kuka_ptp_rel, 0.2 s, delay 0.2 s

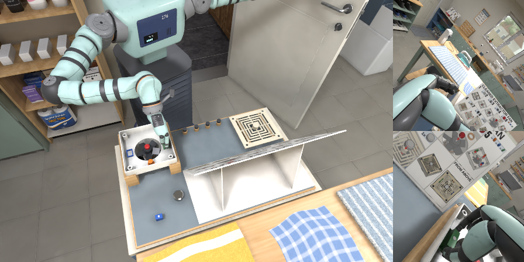R joints 69 67 -54 115 82 -104 111, 542 -240 955, 1 0 -100, 95 -30 1, 21, tips 13 17 104, 13 62 105, 5 38 52. L joints 19 84 36 93 -88 83 -121, 468 415 1278, 31 -95 -10, -86 -32 40, 81, tips 13 10 103, 18 -89 104, 3 -89 105. Torso joints 220. Base. Camera 984 -410 1630, -49 34 -80, 58 82 -1

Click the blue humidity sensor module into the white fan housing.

R: GRIP(26.7)
R: SET_middle({middle_x 0.0, middle_y -1.0, middle_z 3.1})
